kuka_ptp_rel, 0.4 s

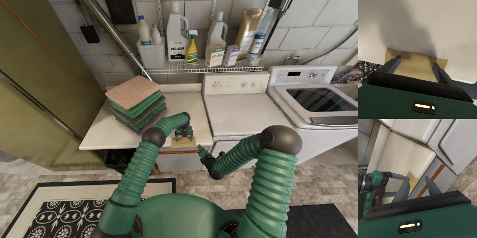R joints 20 47 28 143 8 -57 21, 501 -147 77, 76 12 -64, -36 -74 -57, 50. L joints -12 72 17 54 -19 56 34, 610 -16 14, 0 0 -100, 11 -99 0, 100. Torso joints 740. Base. Head 4 49. Camera 112 -24 837, 65 6 -76, 7 -100 -2

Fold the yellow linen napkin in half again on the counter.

R: PTP_REL {A1 -3.92, A2 18.04, A3 4.56, A4 -5.00, A5 -1.28, A6 -19.44, A7 8.19}
L: GRIP(100.0)
